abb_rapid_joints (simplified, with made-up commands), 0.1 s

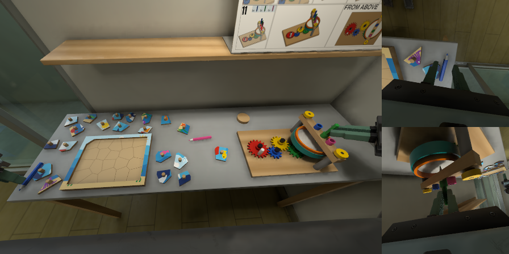R joints 113 105 -95 108 151 -45 -81, 437 -454 904, 57 67 -48, -76 65 0, 11. L joints 94 95 -75 110 88 -78 7, 375 535 808, 0 0 -100, 15 99 0, 35. Torso joints 342. Base. Head -3 52. Camera 211 -4 1236, 62 -3 -78, -5 -100 0
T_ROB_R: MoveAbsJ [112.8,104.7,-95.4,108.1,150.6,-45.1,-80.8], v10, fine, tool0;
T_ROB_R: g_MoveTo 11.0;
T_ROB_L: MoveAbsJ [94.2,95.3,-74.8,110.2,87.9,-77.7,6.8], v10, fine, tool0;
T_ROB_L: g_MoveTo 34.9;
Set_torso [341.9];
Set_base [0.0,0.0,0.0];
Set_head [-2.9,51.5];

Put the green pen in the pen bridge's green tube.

T_ROB_R: MoveAbsJ [112.6,104.4,-96.1,107.9,150.9,-44.7,-81.7], v40, fine, tool0;
T_ROB_R: g_MoveTo 0.1;
Set_base [-0.1,0.1,0.0];
Set_head [-3.0,51.5];
